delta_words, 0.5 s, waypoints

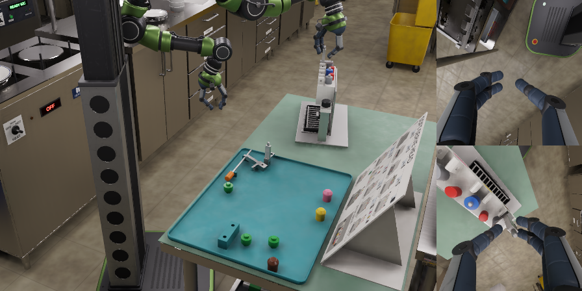R 386 613 1680, -11 98 17, -65 -20 73, 22, tips 0 -20 145, 12 20 147, -12 19 146. L -11 862 1752, 19 98 1, -98 19 -4, 20, tips 0 19 145, 12 -18 147, -12 -18 147. Base. Camera 1772, 0 51 86, 100 0 0

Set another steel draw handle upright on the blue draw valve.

R left 24 up 49 near 13 open 1t500499500i500500500m500500500 L right 0 open 1t500500500i500500500m500500500 B500500500
